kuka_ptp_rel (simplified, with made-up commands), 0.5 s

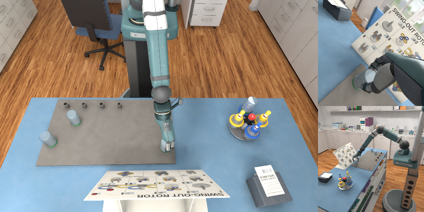R joints -10 54 90 0 0, 699 128 83, 0 0 -100, 99 17 0, 42, tips 15 17 124, 21 73 125, 4 74 126. Torso joints 748. Base. Camera 1039 51 862, -56 5 -83, 2 100 4

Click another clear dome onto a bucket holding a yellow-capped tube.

PTP_REL {A1 -0.04, A2 -3.71, A3 1.07, A4 2.66, A5 0.03}
GRIP(27.0)
SET_thumb({thumb_x -0.4, thumb_y -7.0, thumb_z 2.6})
SET_index({index_x 0.7, index_y 4.4, index_z 1.9})
SET_middle({middle_x -0.5, middle_y 2.5, middle_z 1.0})
